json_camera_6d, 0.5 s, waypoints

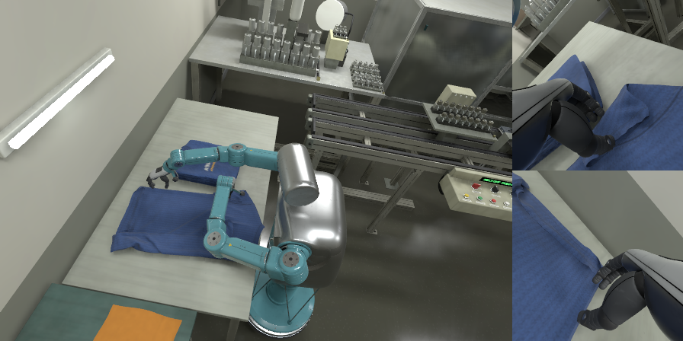R -493 80 1443, -12 68 73, -99 -8 -9, 50, tips 15 15 124, 21 79 125, 4 79 125. L -135 116 1469, -12 68 73, -11 72 -69, 35, tips 15 -22 124, 21 -72 126, 4 -72 125. Base. Camera 1219, 13 -67 -73
{"right": {"position": [-0.493, 0.080, 1.443], "rotation": [0.007, 0.734, -0.679, -0.993, -0.076, -0.092], "gripper": 0.050, "thumb": [0.015, 0.015, 0.124], "index": [0.021, 0.079, 0.125], "middle": [0.004, 0.079, 0.125]}, "left": {"position": [-0.135, 0.116, 1.469], "rotation": [0.987, 0.161, 0.012, -0.109, 0.720, -0.685], "gripper": 0.035, "thumb": [0.015, -0.022, 0.124], "index": [0.021, -0.072, 0.126], "middle": [0.004, -0.072, 0.125]}, "base": [0.000, 0.000, 0.000]}

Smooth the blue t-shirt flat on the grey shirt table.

{"right": {"position": [-0.501, 0.101, 1.469], "rotation": [-0.001, 0.733, -0.680, -0.993, -0.082, -0.087], "gripper": 0.050, "thumb": [0.015, 0.014, 0.124], "index": [0.021, 0.080, 0.125], "middle": [0.004, 0.079, 0.125]}, "left": {"position": [-0.137, 0.139, 1.497], "rotation": [0.987, 0.160, 0.013, -0.108, 0.722, -0.684], "gripper": 0.035, "thumb": [0.015, -0.022, 0.124], "index": [0.021, -0.072, 0.125], "middle": [0.004, -0.072, 0.125]}, "base": [0.000, 0.000, 0.000]}
